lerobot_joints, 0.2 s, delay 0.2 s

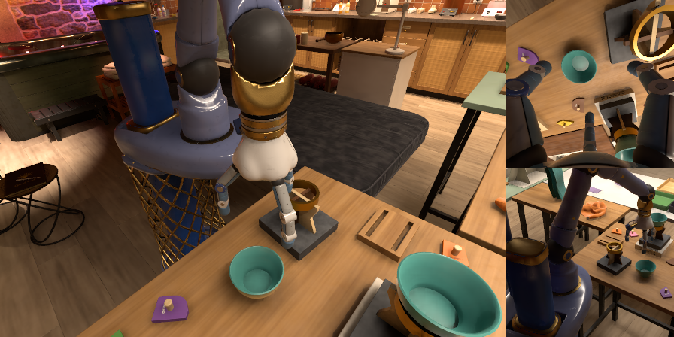R joints 25 20 -15 109 7 52 -68, 393 -257 175, 0 1 -100, 91 41 0, 122, tips 0 -69 147, 59 34 147, -60 34 147. Torso joints 583. Base. Camera 544 -535 488, -43 69 -59, 87 50 -5
{"j1.pos": 25.0, "j2.pos": 20.1, "j3.pos": -15.3, "j4.pos": 108.9, "j5.pos": 6.7, "j6.pos": 52.4, "j7.pos": -67.8, "grip.pos": 86, "thumb_x.pos": 0.0, "thumb_y.pos": -69.2, "thumb_z.pos": 146.6, "index_x.pos": 59.4, "index_y.pos": 34.4, "index_z.pos": 146.9, "middle_x.pos": -59.6, "middle_y.pos": 34.4, "middle_z.pos": 147.1, "t1.pos": 583.4, "forward.pos": 0.0, "left.pos": 0.0, "turn_left.pos": 0.0}

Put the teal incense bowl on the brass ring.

{"j1.pos": 29.6, "j2.pos": 27.8, "j3.pos": -14.5, "j4.pos": 107.7, "j5.pos": 9.3, "j6.pos": 45.9, "j7.pos": -73.1, "grip.pos": 86, "thumb_x.pos": 0.0, "thumb_y.pos": -69.3, "thumb_z.pos": 146.6, "index_x.pos": 59.7, "index_y.pos": 34.6, "index_z.pos": 146.8, "middle_x.pos": -59.8, "middle_y.pos": 34.7, "middle_z.pos": 147.0, "t1.pos": 583.4, "forward.pos": 0.0, "left.pos": 0.0, "turn_left.pos": 0.0}
